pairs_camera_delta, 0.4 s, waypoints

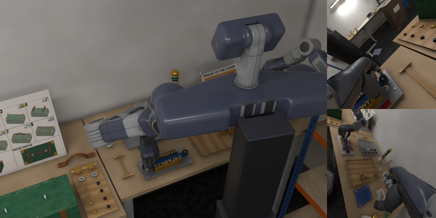R 439 -103 1695, -1 75 66, -90 -29 32, 20, tips 17 22 106, 17 71 107, 6 44 75, -10 40 66, -22 39 60. L -74 238 1707, 1 80 60, -20 -59 78, 21, tips 15 -21 124, 15 -72 125, 6 -43 73, -10 -39 64, -21 -39 59. Base. Camera 2147, 0 -75 -66

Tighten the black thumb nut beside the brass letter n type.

R: position x=-1 y=+0 z=-1 grip=+1 thumb thumb_x=+0 thumb_y=+1 thumb_z=+0 middle middle_x=+0 middle_y=+0 middle_z=+0 ring ring_x=+0 ring_y=+0 ring_z=+1 little little_x=+0 little_y=+0 little_z=+0 | L: position x=-1 y=+0 z=-1 rotation rx=+0.2 ry=-10.2 rz=-8.7 grip=-1 thumb thumb_x=+0 thumb_y=+0 thumb_z=+0 index index_x=+0 index_y=+1 index_z=+0 middle middle_x=+0 middle_y=-1 middle_z=+1 ring ring_x=+0 ring_y=-1 ring_z=+1 little little_x=+0 little_y=+0 little_z=+1 | base forward=+0 left=+0 turn_left=+0.0
